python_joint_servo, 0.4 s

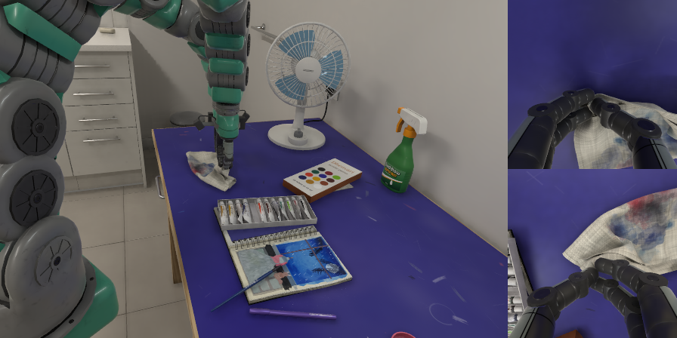R joints -26 11 19 25 -41 17 -19, 582 -108 62, 0 0 -100, 62 78 0, 0, tips 0 -2 144, 12 11 145, -12 2 147. L joints -40 19 17 15 -21 20 68, 688 1 18, 0 0 -100, -66 -75 0, 0, tips 0 7 146, 12 -6 148, -12 -7 147. Camera -11 -615 498, 71 50 -50, 60 -80 7
right.servo_j([-0.447, 0.194, 0.323, 0.429, -0.716, 0.292, -0.337])
right.gripper.move(0.000)
right.move_thumb(0.000, -0.002, 0.144)
right.move_index(0.012, 0.011, 0.145)
right.move_middle(-0.012, 0.002, 0.147)
left.servo_j([-0.691, 0.325, 0.305, 0.259, -0.371, 0.357, 1.194])
left.gripper.move(0.000)
left.move_thumb(0.000, 0.007, 0.146)
left.move_index(0.012, -0.006, 0.148)
left.move_middle(-0.012, -0.007, 0.147)

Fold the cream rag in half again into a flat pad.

right.move_thumb(0.000, 0.009, 0.139)
right.move_index(0.012, 0.006, 0.143)
right.move_middle(-0.012, -0.009, 0.141)
left.servo_j([-0.691, 0.327, 0.306, 0.258, -0.370, 0.356, 1.192])
left.move_thumb(0.000, 0.005, 0.144)
left.move_index(0.012, 0.000, 0.146)
left.move_middle(-0.012, -0.003, 0.146)
